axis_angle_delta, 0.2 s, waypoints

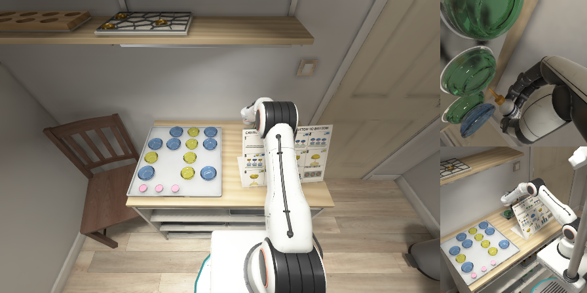R 834 -222 101, 5 -97 -25, 90 15 -40, 27, tips 22 40 177, 33 88 178, 8 89 177, -14 61 80, -31 59 72. Base. Head 0 50. Camera 20 156 828, 64 0 -77, 0 -100 0

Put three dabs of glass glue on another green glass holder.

position: -0.2 0.3 -0.4; rotation: -0.47 0.82 0.33 0.1; gripper: 1.2; thumb: 0.0 1.2 -0.2; index: -0.1 -0.5 -0.2; middle: 0.0 -0.6 -0.2; ring: 0.0 0.0 0.0; little: 0.0 0.0 0.1
base: 0.0 0.0 0.0
